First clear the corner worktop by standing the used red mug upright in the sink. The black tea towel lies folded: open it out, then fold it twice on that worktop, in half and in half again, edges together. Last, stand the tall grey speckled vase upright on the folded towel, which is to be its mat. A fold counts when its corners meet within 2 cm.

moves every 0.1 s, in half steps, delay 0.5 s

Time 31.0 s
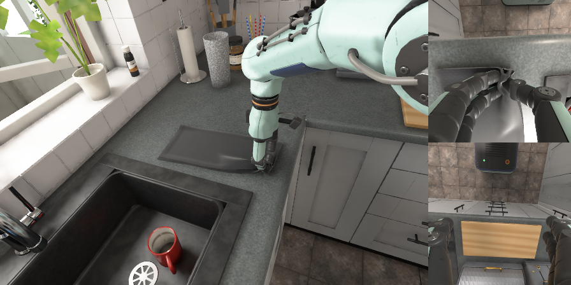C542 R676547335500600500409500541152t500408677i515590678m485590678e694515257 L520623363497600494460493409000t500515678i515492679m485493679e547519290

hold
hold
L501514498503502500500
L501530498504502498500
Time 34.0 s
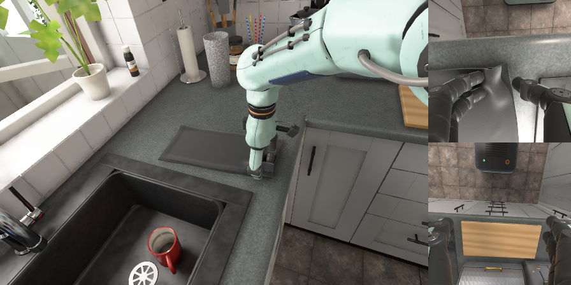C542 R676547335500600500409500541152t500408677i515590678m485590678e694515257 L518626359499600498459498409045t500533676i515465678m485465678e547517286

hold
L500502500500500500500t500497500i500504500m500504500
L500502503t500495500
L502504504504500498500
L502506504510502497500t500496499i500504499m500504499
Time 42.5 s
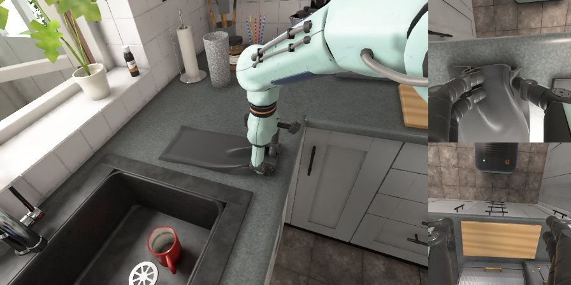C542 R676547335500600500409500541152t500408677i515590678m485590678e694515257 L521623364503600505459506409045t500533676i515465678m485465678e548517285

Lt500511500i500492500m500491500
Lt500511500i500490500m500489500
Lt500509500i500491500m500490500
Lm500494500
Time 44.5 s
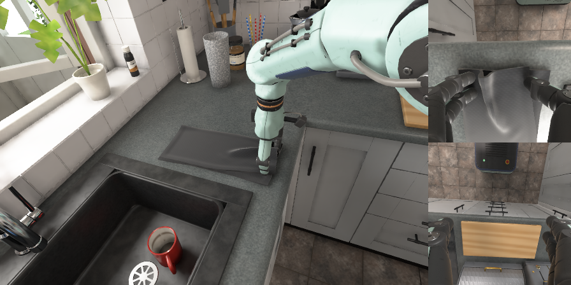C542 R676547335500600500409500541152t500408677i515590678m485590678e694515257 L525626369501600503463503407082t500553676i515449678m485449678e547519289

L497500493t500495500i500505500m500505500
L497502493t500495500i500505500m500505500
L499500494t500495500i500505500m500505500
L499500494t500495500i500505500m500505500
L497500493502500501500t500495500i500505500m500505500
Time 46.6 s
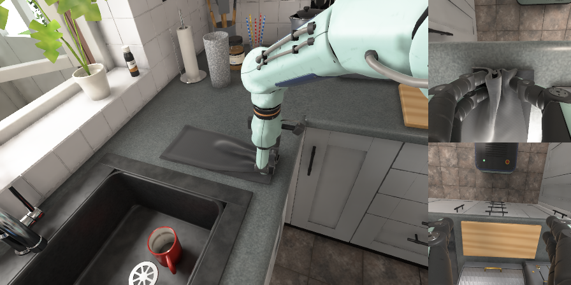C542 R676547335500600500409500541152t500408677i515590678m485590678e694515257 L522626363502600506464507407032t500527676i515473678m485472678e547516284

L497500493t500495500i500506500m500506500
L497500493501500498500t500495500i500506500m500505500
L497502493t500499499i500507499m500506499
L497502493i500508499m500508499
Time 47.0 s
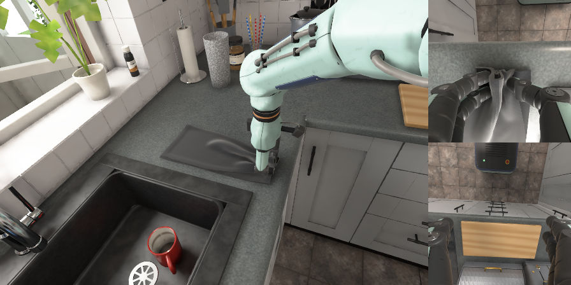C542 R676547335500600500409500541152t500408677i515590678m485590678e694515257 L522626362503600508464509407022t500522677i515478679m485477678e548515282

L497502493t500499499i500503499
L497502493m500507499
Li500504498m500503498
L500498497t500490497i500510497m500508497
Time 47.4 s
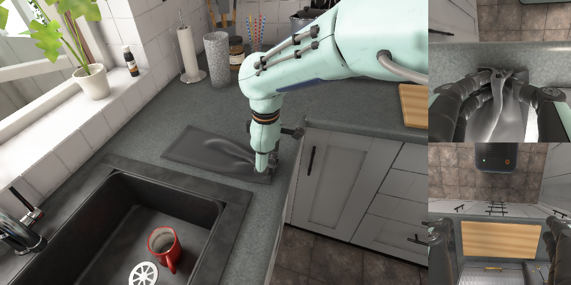C542 R676547335500600500409500541152t500408677i515590678m485590678e694515257 L521626360504599510464510407017t500520678i515480679m485480679e548515281

L498486499t500483493i500516494m500514494
L500472500t500479491i500518493m500517493
L500464500i500517493
L500466500m500514494
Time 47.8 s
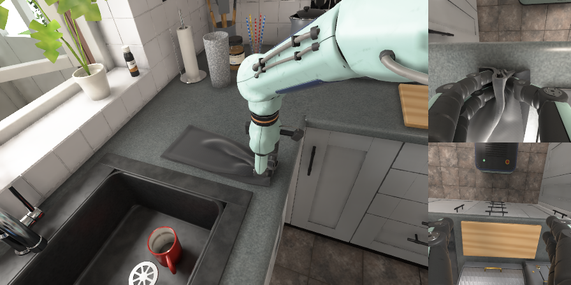C542 R676547335500600500409500541152t500408677i515590678m485590678e694515257 L521626359504599510464510407017t500522677i515481679m485483679e548514280

L500478500
hold
hold
hold
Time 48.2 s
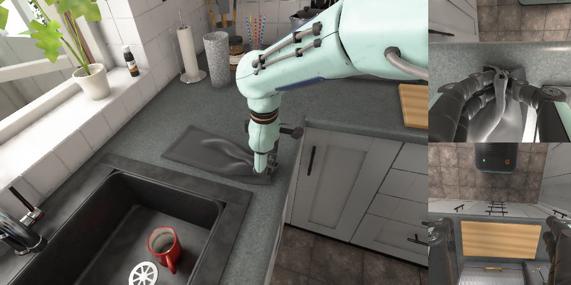C542 R676547335500600500409500541152t500408677i515590678m485590678e694515257 L521622359504599509464510407009t500518676i515487677m485487678e549513279

L503510510
L506520519
L508526523
L508526523499500502500
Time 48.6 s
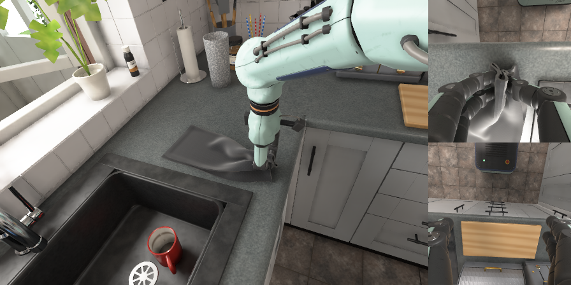C542 R676547335500600500409500541152t500408677i515590678m485590678e694515257 L521619359504599509464510407009t500518676i515487677m485487677e550513278

L507524517495502504500
L503522512492500504500
L503516507
L502508501
hold
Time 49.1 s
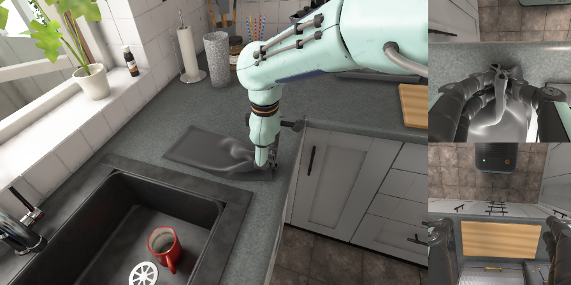C542 R676547335500600500409500541152t500408677i515590678m485590678e694515257 L522623363504600509465510407009t500518676i515487677m485487677e548515282

hold
Li500513495m500513495
L501508498t500495497i500500499m500500499
L502510501t500518501i500477502m500477502
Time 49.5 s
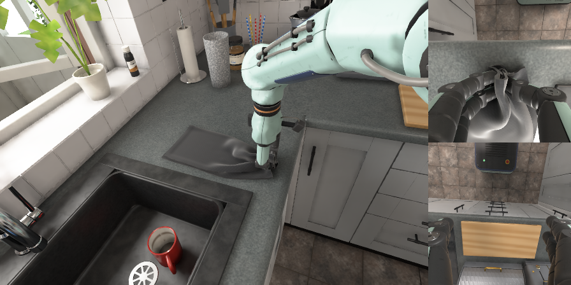C542 R676547335500600500409500541152t500408677i515590678m485590678e694515257 L523626365502600505464505407008t500518676i515487677m485488677e547517286

L502510504t500534501i500462501m500462501
L503506507497500500500t500536501i500463500m500463500
L503502507t500529499i500477499m500470498
L502504504t500520498i500491499m500480497
L502502504t500513498i500498500m500487498
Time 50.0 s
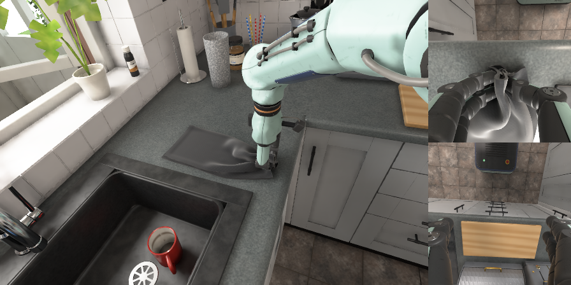C542 R676547335500600500409500541152t500408677i515590678m485590678e694515257 L523626365502600505464506407018t500522675i515481678m485482678e547517286

L502502504500500500500t500504500i500501500m500497500
L501502506t500488501i500506500m500510501
L501500506t500478500i500512499m500518501
L503500507500500500500t500473499i500516499m500521500
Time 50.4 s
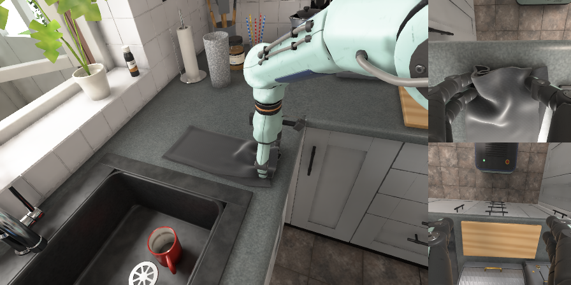C542 R676547335500600500409500541152t500408677i515590678m485590678e694515257 L523627367501600504464504407093t500559676i515446678m485441677e547518288

L503502507t500481499i500513499m500516500
L503502507t500489499i500510499m500512499
L504500505500500500500t500495500i500507500m500508500
L504500505
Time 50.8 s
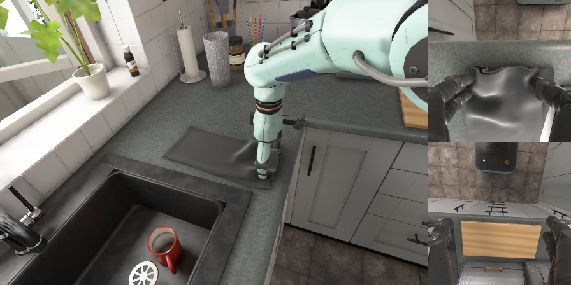C542 R676547335500600500409500541152t500408677i515590678m485590678e694515257 L524627368501600503464504407082t500553676i515452678m485446677e547519289

L503500507497500500500t500499501
L503500507
L503500507t500500501i500501501
L503500507
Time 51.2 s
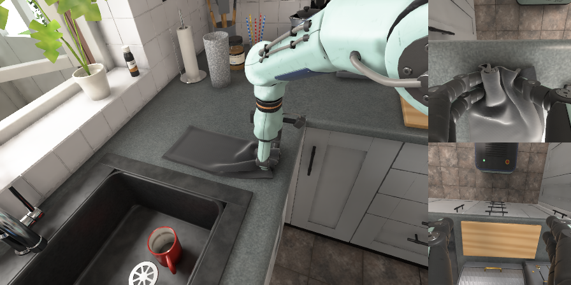C542 R676547335500600500409500541152t500408677i515590678m485590678e694515257 L524627369501600503464503407048t500534675i515466677m485463677e547520290

L503500507t500501501m500500501
L503502507
L503502507
L504500505t500499500
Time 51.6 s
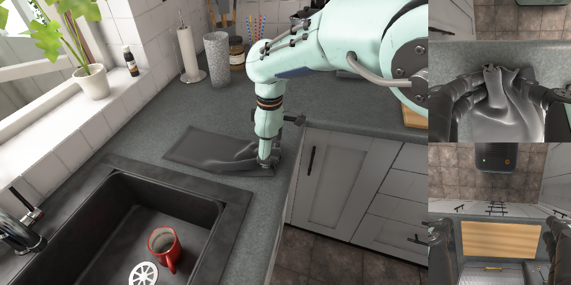C542 R676547335500600500409500541152t500408677i515590678m485590678e694515257 L525627370501600502464502407045t500534676i515468677m485466677e547520291

L503500507
L503502507
L503502507
L504500505
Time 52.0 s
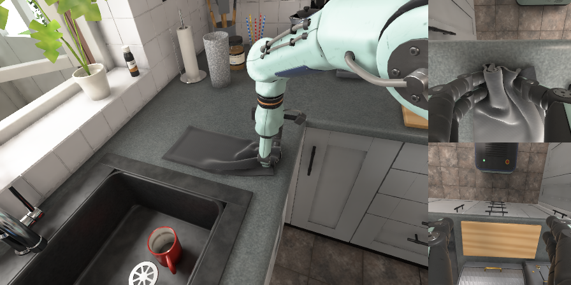C542 R676547335500600500409500541152t500408677i515590678m485590678e694515257 L525627371501600502464502407046t500535677i515469678m485466678e547521292

L502500504
hold
L502496501
L502490501503500500500
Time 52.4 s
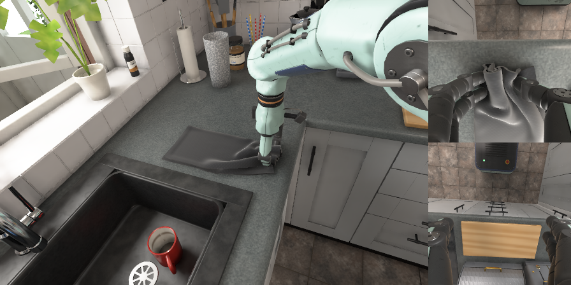C542 R676547335500600500409500541152t500408677i515590678m485590678e694515257 L526627373501600502464502407045t500535677i515469678m485466678e547522293

L502478501
L500468500m500501500
L500460500
L500460500
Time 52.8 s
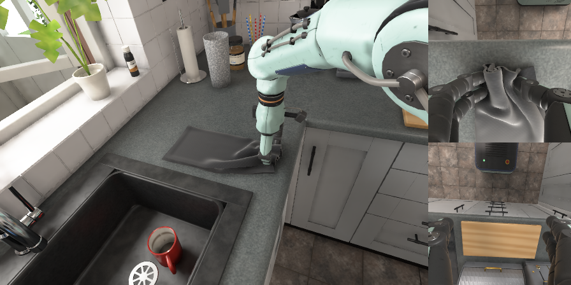C542 R676547335500600500409500541152t500408677i515590678m485590678e694515257 L526626373501600502464502407045t500535677i515469678m485466678e547522293

L500474500t500501500i500497500m500499500
L500490500t500505500i500494500m500495500
Lt500508500i500490500m500492500
Lt500510500i500489500m500490500
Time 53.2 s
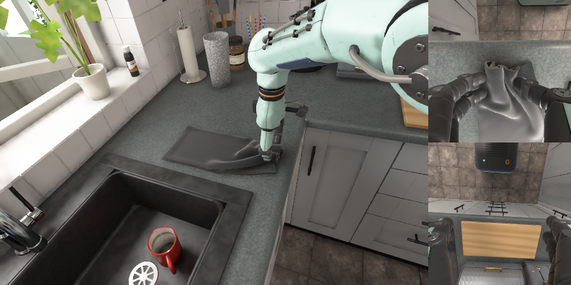C542 R676547335500600500409500541152t500408677i515590678m485590678e694515257 L526621373501600503464503407045t500535677i515469678m485466678e548520291

Lt500511500i500489500m500489500
Lt500511500i500489500m500489500
Lt500509500i500490500m500490500
Lt500506500i500494500m500494500
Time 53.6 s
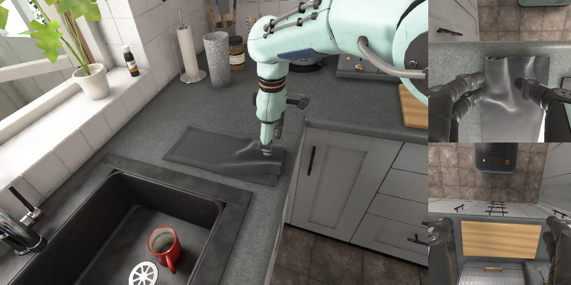C542 R676547335500600500409500541152t500408677i515590678m485590678e694515257 L526617374501600503464503407054t500539677i515463678m485462678e548519290

hold
Lt500498500i500502500m500502500
L499500492t500494500i500506500m500506500
L499502484t500491500i500509500m500509500
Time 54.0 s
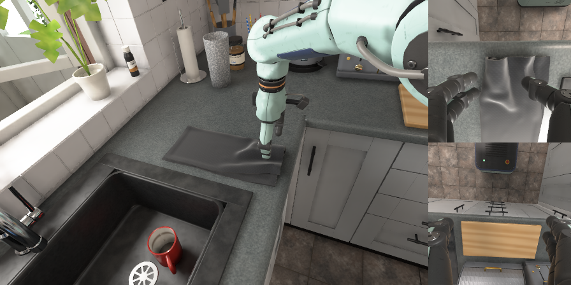C542 R676547335500600500409500541152t500408677i515590678m485590678e694515257 L526617374501600503464503407080t500552677i515450678m485450678e548519290

L498502479t500489500i500511500m500511500
L498500479497498500500t500489500i500511500m500511500
L498500479t500489500i500511500m500511500
L500502480t500489500i500511500m500511500
L498502479t500495499i500504499m500504499
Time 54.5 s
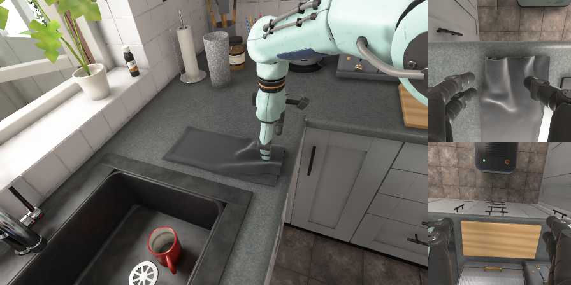C542 R676547335500600500409500541152t500408677i515590678m485590678e694515257 L526617373501600503464503407077t500551677i515451678m485451678e549518289

L498500479499498502500t500499500i500501500m500501500
L497500480t500498500i500502500m500502500
L498500482497498500500t500495499i500503500m500503500
L498502479t500488497i500509498m500509498
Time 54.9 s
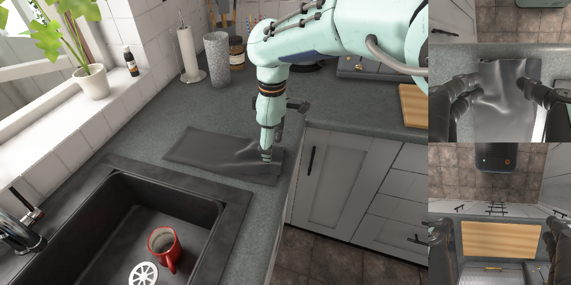C542 R676547335500600500409500541152t500408677i515590678m485590678e694515257 L526618368501600502465502406051t500537677i515464678m485464678e549517287

L498500479t500499500i500501500m500502500
L498500479i500500501
L497502480497498500500t500505502
L497512488
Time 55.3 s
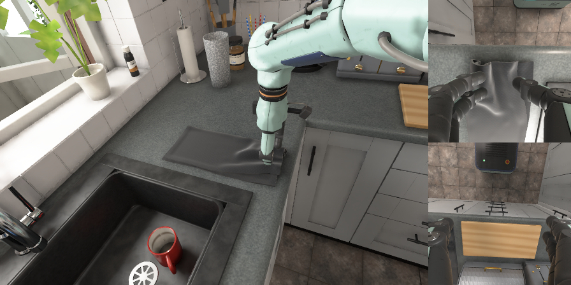C542 R676547335500600500409500541152t500408677i515590678m485590678e694515257 L525618364500600501466501406042t500532676i515468678m485468678e550515284

L501522496
L501528498
L500526500
L500524500
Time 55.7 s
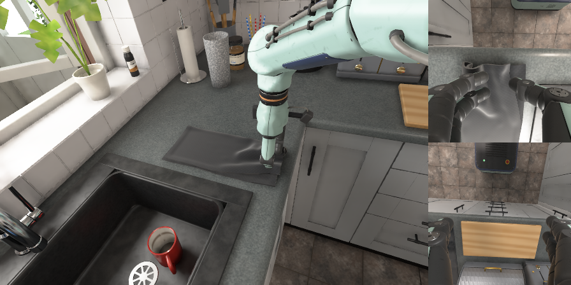C542 R676547335500600500409500541152t500408677i515590678m485590678e694515257 L525618360500600500467500406035t500529676i515471678m485472678e550514282

L500520500
L500512500
hold
Li500499500
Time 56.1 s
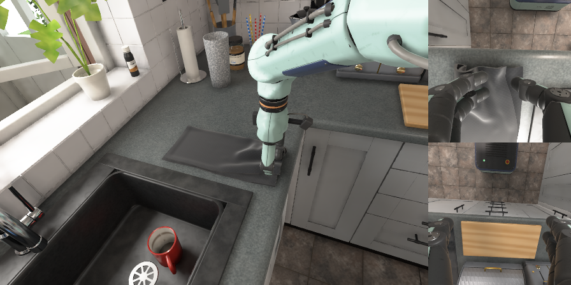C542 R676547335500600500409500541152t500408677i515590678m485590678e694515257 L524623358500600499467499406037t500531677i515471678m485471678e550515283

hold
hold
L502502501507500497500t500496500i500504500m500502501
L503504502512500497500t500495500i500505500m500504500
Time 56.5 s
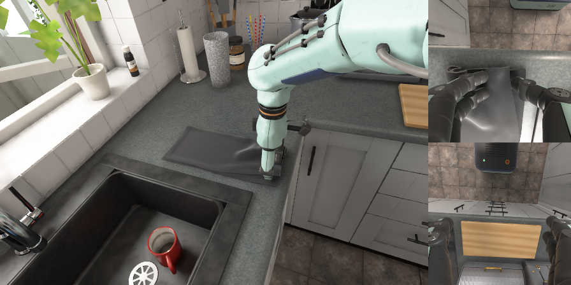C542 R676547335500600500409500541152t500408677i515590678m485590678e694515257 L524626359500600499467499406037t500531677i515471678m485471678e549515284

L502502504t500495500i500505500m500505500
L502500504504500498500t500495500i500505500m500505500
L503502507500500500500t500493498i500505499m500505499
L501500506t500486495i500510497m500510497
L501500506496500502500t500484494i500512496m500512496
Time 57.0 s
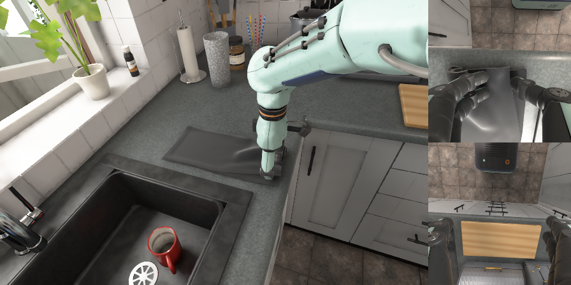C542 R676547335500600500409500541152t500408677i515590678m485590678e694515257 L524626359501600504467504406032t500528677i515474678m485473678e549515283

L500500503494500501500t500492497i500507498m500507498
Lt500499501i500502500m500502500
L500498500t500503502i500499501m500499501
Lt500503502i500499501m500498501
